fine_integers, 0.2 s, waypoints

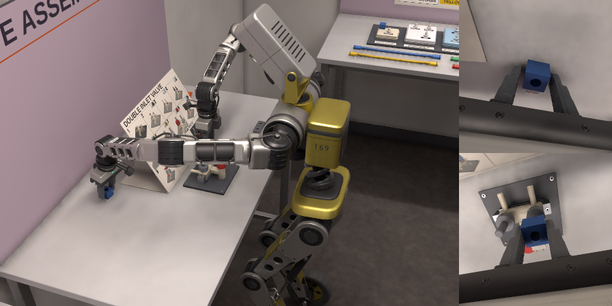R 341 33 125, 0 0 -100, 0 -100 0, 31. L 634 275 22, 21 -4 -98, 17 98 0, 44. Base. Camera -277 1456 1190, 29 -76 -58, -94 -34 -2
34078,3294,12485,-31409,-29,25,3087,63365,27452,2238,2532,29211,-333,4353,0,0,0

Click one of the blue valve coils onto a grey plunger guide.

34155,3233,12186,-31411,-35,17,0,63409,27497,2237,2531,29212,-334,4353,1,0,0
